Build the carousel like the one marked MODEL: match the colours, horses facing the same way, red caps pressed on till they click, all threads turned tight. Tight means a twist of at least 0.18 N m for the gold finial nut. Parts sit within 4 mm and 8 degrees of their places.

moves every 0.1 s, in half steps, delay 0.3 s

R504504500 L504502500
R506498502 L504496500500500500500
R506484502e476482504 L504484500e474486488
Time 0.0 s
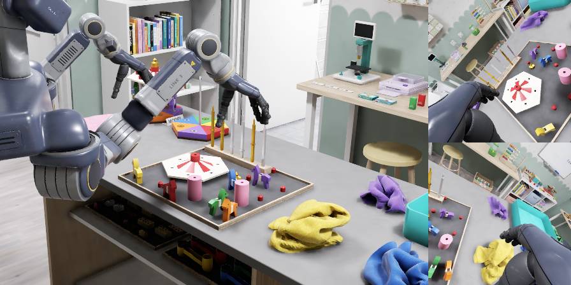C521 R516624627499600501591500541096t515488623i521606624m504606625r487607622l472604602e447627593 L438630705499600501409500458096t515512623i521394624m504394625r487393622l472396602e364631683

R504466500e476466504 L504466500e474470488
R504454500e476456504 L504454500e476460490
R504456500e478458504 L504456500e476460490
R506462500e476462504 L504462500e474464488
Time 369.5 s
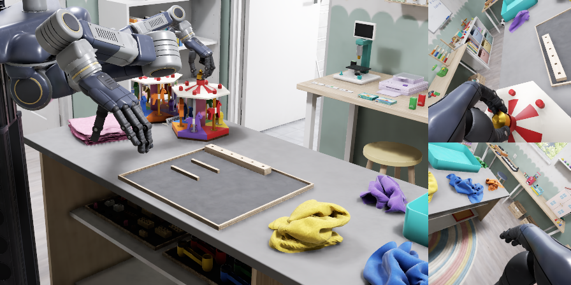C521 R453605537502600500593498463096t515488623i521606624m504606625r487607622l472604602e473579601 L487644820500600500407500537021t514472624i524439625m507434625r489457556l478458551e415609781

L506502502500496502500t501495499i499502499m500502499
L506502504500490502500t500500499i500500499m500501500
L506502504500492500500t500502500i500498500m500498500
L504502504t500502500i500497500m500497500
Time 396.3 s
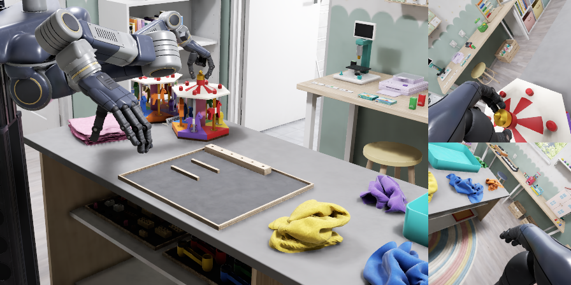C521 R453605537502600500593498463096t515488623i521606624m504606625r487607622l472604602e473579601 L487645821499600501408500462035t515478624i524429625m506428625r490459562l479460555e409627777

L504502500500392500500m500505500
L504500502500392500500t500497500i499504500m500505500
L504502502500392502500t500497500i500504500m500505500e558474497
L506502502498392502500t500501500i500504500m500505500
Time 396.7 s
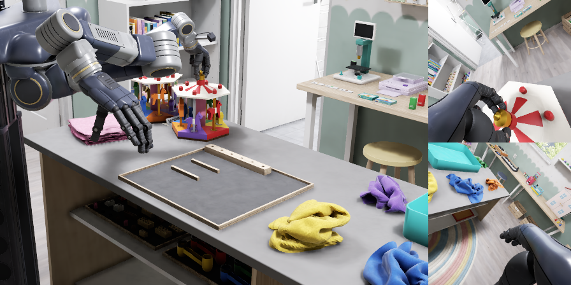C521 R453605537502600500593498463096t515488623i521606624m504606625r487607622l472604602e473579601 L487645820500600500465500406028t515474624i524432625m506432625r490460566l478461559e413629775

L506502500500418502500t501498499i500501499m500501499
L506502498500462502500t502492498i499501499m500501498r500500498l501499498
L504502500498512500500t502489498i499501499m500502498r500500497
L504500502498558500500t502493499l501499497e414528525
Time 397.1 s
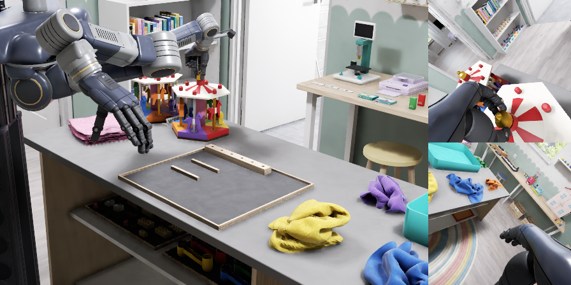C521 R453605537502600500593498463096t515488623i521606624m504606625r487607622l472604602e473579601 L487645821500600500542500409024t514474624i524435625m506436626r490460566l478461560e432623773

L504502502500584500500t501494499r500500497l501500497
L504502500500594500500t500493498i500503499m500503499r500500497e388534521
L504502498500594500500t499492498i500504499l500500498
L506504498500594500500t499491498i499505499m500503499r500500497l500500498
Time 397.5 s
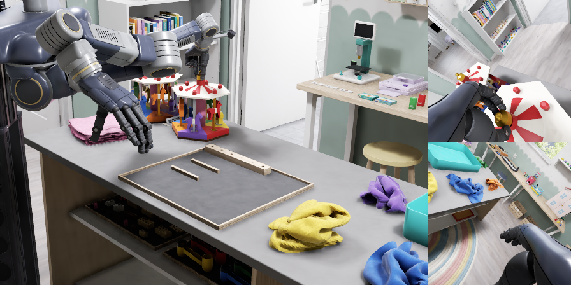C521 R453605537502600500593498463096t515488623i521606624m504606625r487607622l472604602e473579601 L487645821500600500524500403023t516472624i524434625m506435624r490460563l479460557e431623773

L506502498500594500500t499493498i499505499l500500498e414518505
L506502498500594500500t500492498r500499497l500499498
L504502498500594500500t500495499i500503500m500502500l500499498
L504502498500594500500r500499498
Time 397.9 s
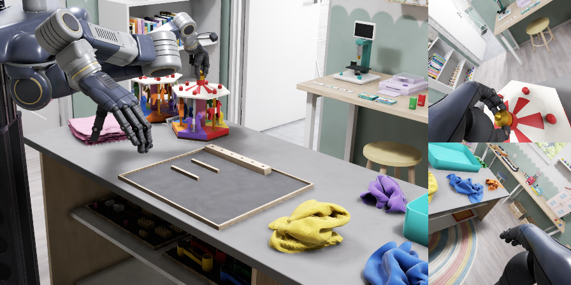C521 R453605537502600500593498463096t515488623i521606624m504606625r487607622l472604602e473579601 L487645821499600500454500411022t515471624i524434625m506435624r490460560l479460554e414629775

L504502496500594500500i500504499m500503499r500499498l500499498
L504504496498594500500t500493499m500504499
L504504496498594500500t501492498i499505498r499499499
L504502498500594500500t501491498i499505499r499498499
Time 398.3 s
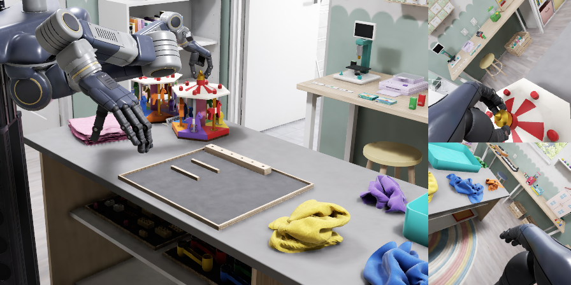C521 R453605537502600500593498463096t515488623i521606624m504606625r487607622l472604602e473579601 L487645821499600501407500464022t515472624i524433625m506435625r490459557l479459552e408628776

L504502496500572500500e520448512
L504502496500534500500
Li500504499
hold
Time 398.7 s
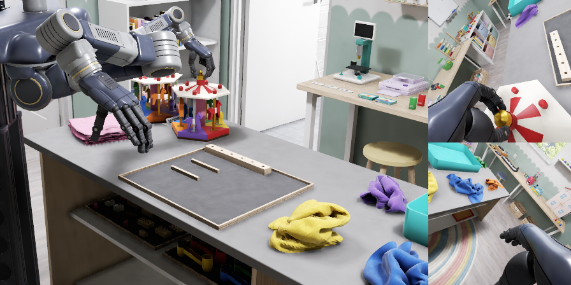C521 R453605537502600500593498463096t515488623i521606624m504606625r487607622l472604602e473579601 L487645821500600501405500532022t514472624i523434625m506436625r490457556l478458551e417619779

hold
L504502498498496502500t501495499i500502500m500502499
L504502498498490502500t501500500i499500500m500501500
Lt500501500i500498500m500498500
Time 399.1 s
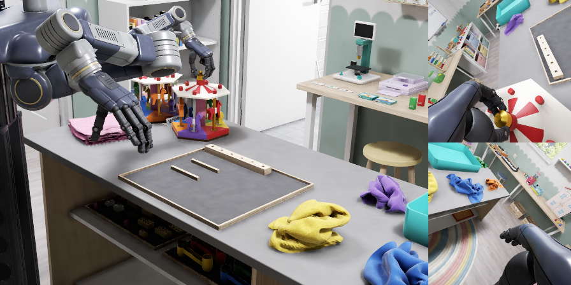C521 R453605537502600500593498463096t515488623i521606624m504606625r487607622l472604602e473579601 L487645821501600501408500539022t513472624i524435625m506436625r490457556l478458551e420614779

L502502498500490502500t500502500i500497500m500497500
L502504498500458502500t501503500i500495500m500496500
L502504500500422502500t501504500m500494500r500501502l500501501
L502504500500404500500t502504500i500497500r501504504l501503503
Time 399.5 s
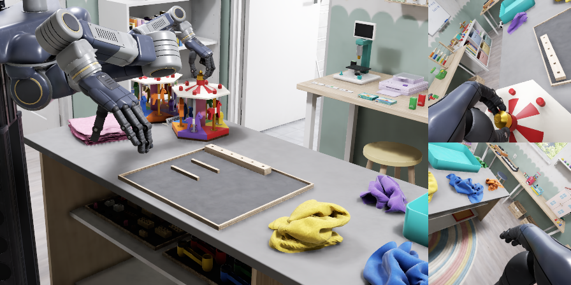C521 R453605537502600500593498463096t515488623i521606624m504606625r487607622l472604602e473579601 L487645820501600500406500535025t513474624i523434625m506434625r490457556l478458551e419615779

L504502500500400500500t501502500i500498500r500501505l501502505e432544487
L506502500500398500500t501501500r500501503
L506502500500398500500t501498500m501501500r500500507l500500506
L506502500500396500500t501495500i500504500m501505500
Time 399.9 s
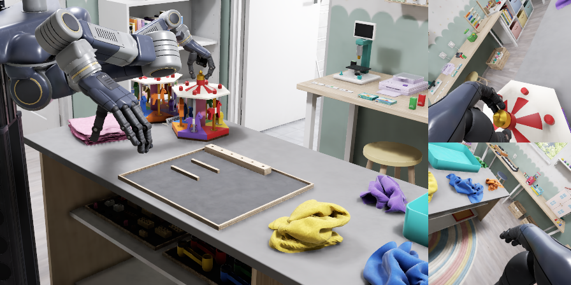C521 R453605537502600500593498463096t515488623i521606624m504606625r487607622l472604602e473579601 L487645820500600500403500476035t514478624i523429625m506428625r490459558l478461553e410625777

L504502500500394500500e516494502
L504502500500394500500t500496500i500504500m500505500
L504502502498392502500t500496500i500504500m500505500
L504502502498392502500i500504500m500505500e560470497
